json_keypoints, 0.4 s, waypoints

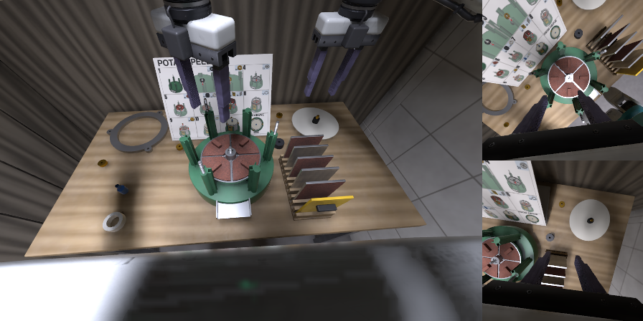R 555 -253 257, 0 0 -100, 2 -100 0, 62. L 450 53 288, 1 -1 -100, -60 -80 0, 77. Base. Head -3 56. Camera 141 -4 527, 56 -3 -83, -5 -100 0
{"right": {"points": [555.1, -253.6, 377.2, 554.3, -212.6, 257.3, 555.8, -294.2, 257.2]}, "left": {"points": [448.8, 53.8, 408.1, 420.8, 14.6, 288.1, 478.8, 91.7, 288.2]}, "base": [0.0, 0.0, 0.000], "head": [-0.052, 0.977]}

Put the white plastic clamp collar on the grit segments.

{"right": {"points": [555.1, -253.5, 377.7, 554.4, -212.5, 257.8, 555.9, -294.1, 257.6]}, "left": {"points": [376.7, 192.1, 391.7, 356.6, 148.7, 271.6, 397.0, 236.3, 271.9]}, "base": [-0.1, 0.0, 0.000], "head": [-0.050, 0.976]}
